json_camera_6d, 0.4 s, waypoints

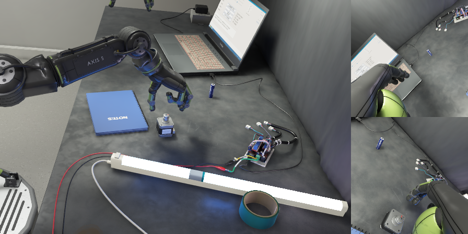R -23 -31 1020, -11 82 56, 96 -7 29, 66, tips 15 6 124, 23 87 126, 6 87 125, -10 40 66, -22 39 60. L -141 -349 1162, -11 82 56, -99 -6 -10, 96, tips 15 12 123, 21 -106 124, 4 -106 125, -13 -107 122, -28 -104 102. Camera 644, 11 -82 -56
{"right": {"position": [-0.023, -0.031, 1.020], "rotation": [-0.276, -0.567, 0.777, 0.955, -0.071, 0.287], "gripper": 0.066, "thumb": [0.015, 0.006, 0.124], "index": [0.023, 0.087, 0.126], "middle": [0.006, 0.087, 0.125], "ring": [-0.010, 0.040, 0.066], "little": [-0.022, 0.039, 0.060]}, "left": {"position": [-0.141, -0.349, 1.162], "rotation": [0.050, 0.570, -0.820, -0.992, -0.064, -0.105], "gripper": 0.096, "thumb": [0.015, 0.012, 0.123], "index": [0.021, -0.106, 0.124], "middle": [0.004, -0.106, 0.125], "ring": [-0.013, -0.107, 0.122], "little": [-0.028, -0.104, 0.102]}}

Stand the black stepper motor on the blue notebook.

{"right": {"position": [-0.026, 0.005, 1.043], "rotation": [-0.287, -0.565, 0.773, 0.952, -0.075, 0.298], "gripper": 0.066, "thumb": [0.015, 0.006, 0.124], "index": [0.023, 0.087, 0.126], "middle": [0.006, 0.088, 0.125], "ring": [-0.010, 0.040, 0.066], "little": [-0.021, 0.039, 0.060]}, "left": {"position": [-0.140, -0.349, 1.162], "rotation": [0.050, 0.570, -0.820, -0.992, -0.064, -0.105], "gripper": 0.096, "thumb": [0.015, 0.012, 0.123], "index": [0.021, -0.106, 0.124], "middle": [0.004, -0.106, 0.125], "ring": [-0.013, -0.107, 0.122], "little": [-0.028, -0.104, 0.102]}}
